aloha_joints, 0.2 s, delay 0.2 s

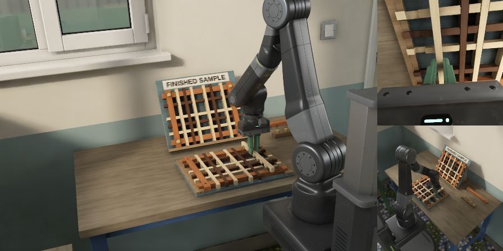R joints -17 26 113 0 41 -163, 409 39 851, 0 0 -100, 0 100 0, 11. Torso joints 389. Base. Camera -788 621 1481, 90 -25 -36, -29 -95 -6
[-0.298, 0.456, 1.964, 0.000, 0.722, -2.847, 0.10, 0.389, 0.000, 0.000, 0.000]

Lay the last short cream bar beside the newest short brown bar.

[-0.297, 0.481, 1.969, 0.000, 0.693, -2.849, 0.00, 0.389, 0.000, 0.000, 0.000]
